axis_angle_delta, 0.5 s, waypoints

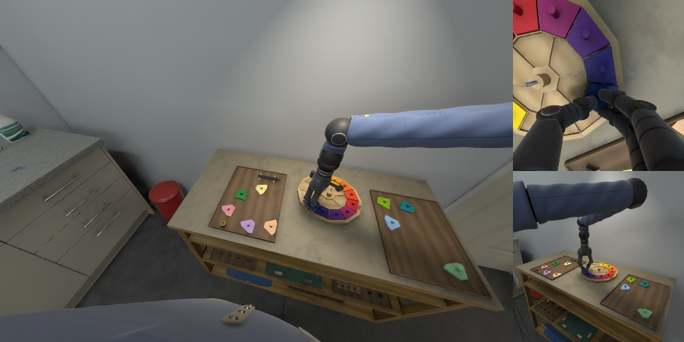R 662 -56 59, 0 0 -100, -91 42 0, 0, tips 0 -13 176, 15 9 178, -15 9 178. Base. Camera 134 24 708, 66 25 -70, 35 -94 0

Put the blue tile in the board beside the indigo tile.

position: 0.3 -0.2 -0.3; rotation: 0.06 0.06 -1.00 1.3; thumb: 0.0 0.3 -0.1; index: 0.0 -0.3 -0.1; middle: 0.0 -0.2 -0.1
base: 0.0 0.1 0.0
